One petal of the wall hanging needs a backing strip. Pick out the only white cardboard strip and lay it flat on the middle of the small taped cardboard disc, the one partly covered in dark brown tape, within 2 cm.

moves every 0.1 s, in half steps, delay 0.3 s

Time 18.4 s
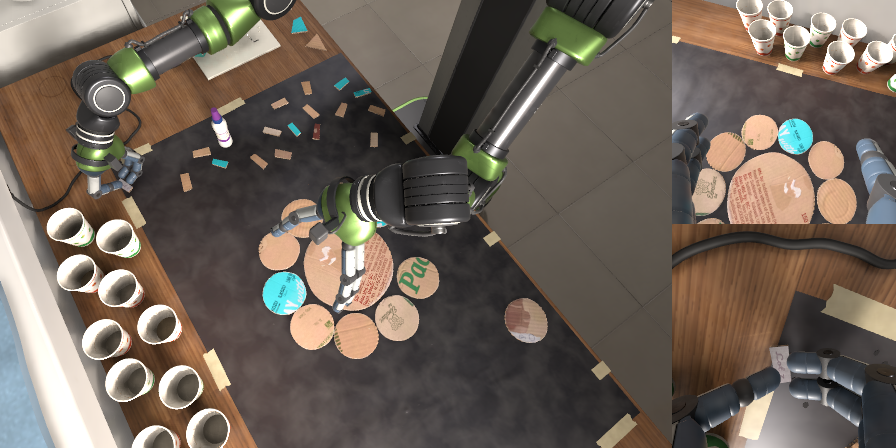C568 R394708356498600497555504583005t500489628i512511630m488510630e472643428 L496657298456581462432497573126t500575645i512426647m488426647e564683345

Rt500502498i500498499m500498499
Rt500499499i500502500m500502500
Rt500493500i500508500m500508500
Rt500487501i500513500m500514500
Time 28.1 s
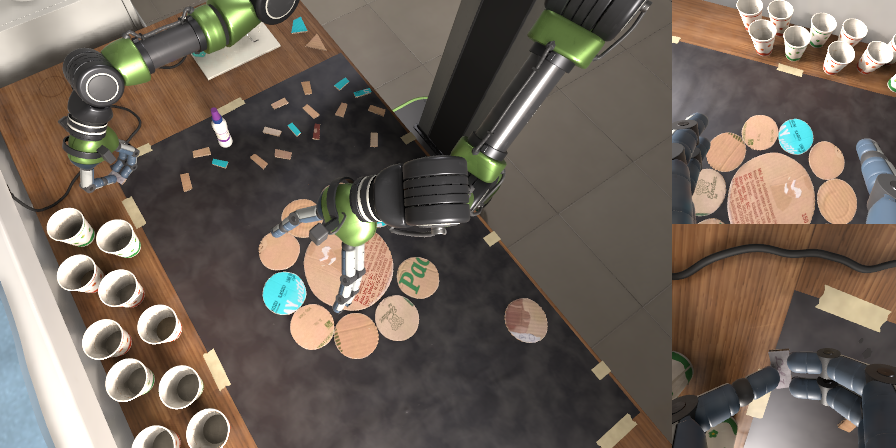C568 R394700356498600497555504583006t500488629i512511630m488511630e472644428 L496658298456581461432497573126t500575645i512426647m488426647e564683345

R502458504e498450499 L501498503e515478521
R502466504e498458499 Le511480516
R503474502e498468499
hold
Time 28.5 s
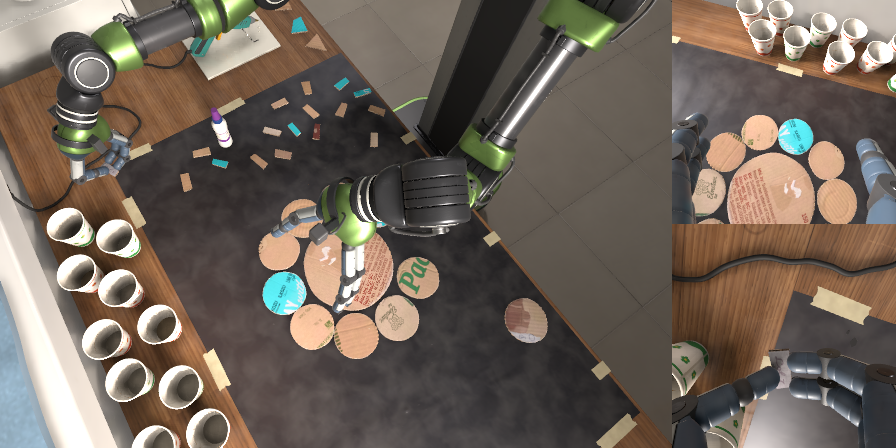C568 R394692356498600497555504583006t500488629i512511630m488511630e472636428 L496658298456581462432497573126t500575645i512426647m488426647e567679350

hold
hold
R502496504
hold
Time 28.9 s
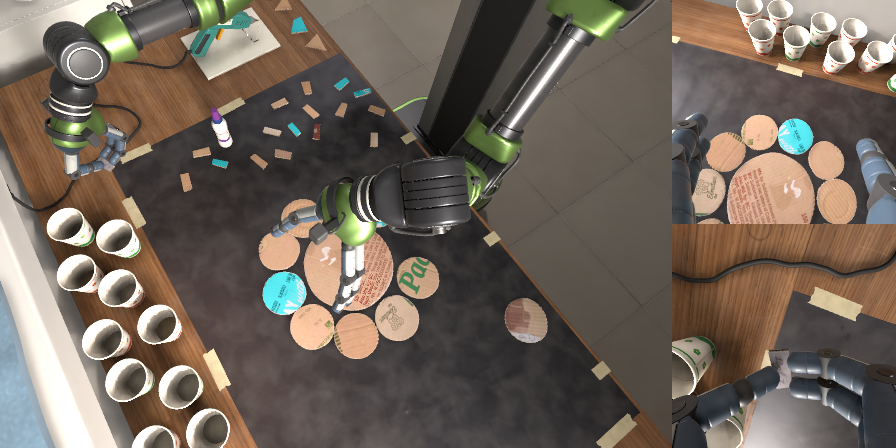C568 R394688356498600497555504583006t500488629i512511630m488511630e472632428 L496658298456581462432497573126t500575645i512426647m488426647e569677352

hold
R515498502497492505500
R530498498491484511500
R548500495487474518500
R559498492484468521500
R566500492484464525500
